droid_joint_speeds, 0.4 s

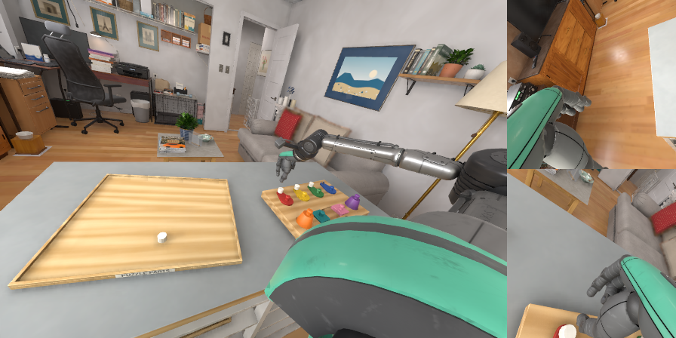R joints 69 126 -67 108 84 -45 39, 369 -646 95, 0 -1 -100, 74 -67 1, 14, tips 15 26 124, 15 67 125, 6 43 74, -10 41 65, -21 39 58. L joints 126 55 -53 109 89 -116 51, 447 220 385, 0 0 -100, -100 0 0, 96, tips 15 12 123, 21 -106 124, 4 -106 125, -13 -107 122, -28 -104 102. Torso joints 150. Base. Head -55 20. Camera 178 -76 415, 43 -77 -47, -79 -57 21

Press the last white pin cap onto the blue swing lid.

[-0.05, -0.19, 0.29, 0.50, -0.39, -0.32, 0.65, 0.85, 0.000, 0.000, 0.000, 0.000, 0.000, 0.000, 0.000, 0.000, 0.000, 0.000, 0.000, 0.000, 0.000, 0.000, 0.000, 0.00, 0.00, 0.00, 0.00, 0.00, 0.00, 0.00, 0.00, 0.000, 0.000, 0.000, 0.000, 0.000, 0.000, 0.000, 0.000, 0.000, 0.000, 0.000, 0.000, 0.000, 0.000, 0.000, 0.000, 0.000, 0.000, 0.000, 0.00, 0.00]
